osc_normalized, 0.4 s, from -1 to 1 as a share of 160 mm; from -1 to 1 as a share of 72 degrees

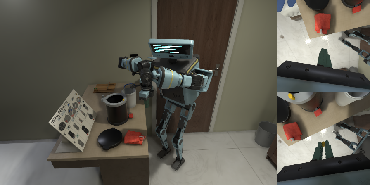R 420 -20 1157, 0 -1 -100, -84 -54 0, 10. L 592 160 1188, 0 0 -100, -95 -32 0, 0. Base. Camera 1217 739 1773, -60 -62 -50, -70 71 -5

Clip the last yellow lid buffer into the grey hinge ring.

[0.000, 0.000, 0.000, 0.000, 0.000, 0.000, 1.00, 0.000, 0.000, 0.000, 0.000, 0.000, 0.000, 0.99, 0.087, 0.127, -0.085]
